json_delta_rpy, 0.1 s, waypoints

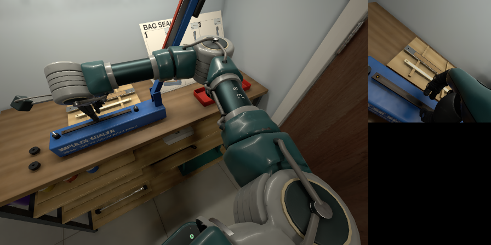R 574 -28 101, 4 0 -100, 99 -16 4, 24, tips 15 27 124, 24 66 125, 6 66 125, -10 40 66, -21 39 60. Base. Camera 114 -50 476, 51 -40 -77, -62 -79 0

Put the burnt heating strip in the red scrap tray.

{"arm": {"position": {"x": 0.3, "y": 1.0, "z": -12.0}, "thumb": {"thumb_x": 0.1, "thumb_y": -0.3, "thumb_z": 0.1}, "index": {"index_x": 0.0, "index_y": 0.1, "index_z": 0.0}, "middle": {"middle_x": 0.0, "middle_y": 0.2, "middle_z": 0.1}, "ring": {"ring_x": -0.1, "ring_y": 0.1, "ring_z": 0.1}, "little": {"little_x": 0.2, "little_y": 0.0, "little_z": 0.1}}, "base": {"forward": 0.1, "left": -0.1, "turn_left": 0.0}}
